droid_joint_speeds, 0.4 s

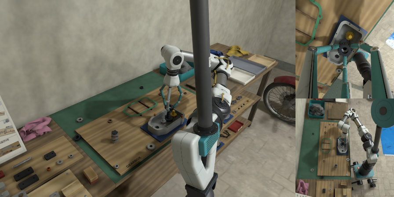R joints 122 75 -81 130 -68 108 68, 356 -265 135, -1 0 -100, -99 16 1, 43, tips 0 -27 198, 24 14 199, -24 15 199. Torso joints 180. Base. Camera -138 632 872, 48 -67 -56, -80 -60 3

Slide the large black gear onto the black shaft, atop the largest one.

[-0.02, 0.00, -0.01, 0.02, -0.02, -0.02, 0.01, 0.84, 0.000, 0.000, 0.000, 0.000, 0.000, 0.000, 0.000, 0.000, 0.000, 0.000, 0.000, 0.000, 0.000]
